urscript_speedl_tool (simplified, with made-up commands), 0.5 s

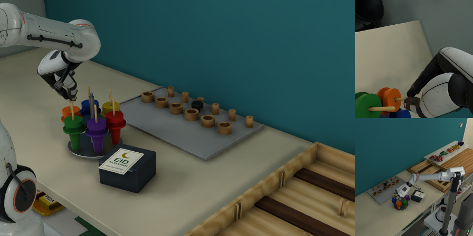R -325 610 1398, 16 87 47, -88 -9 47, 0, tips 21 53 177, 23 75 179, 9 63 94, -14 58 84, -31 58 76. Base. Camera 779, 0 44 90, 100 0 0

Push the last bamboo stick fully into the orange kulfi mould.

speedl(in_tool([0.006, 0.000, 0.008, 0.00, 0.00, 0.00]), a=5)
rq_move(255)
set_thumb([-0.002, -0.015, 0.003])
set_index([-0.001, 0.013, 0.003])
set_middle([0.000, 0.000, 0.000])
set_ring([0.000, 0.000, 0.000])
set_little([0.000, 0.000, 0.000])
set_base([0.000, 0.000, 0.000])
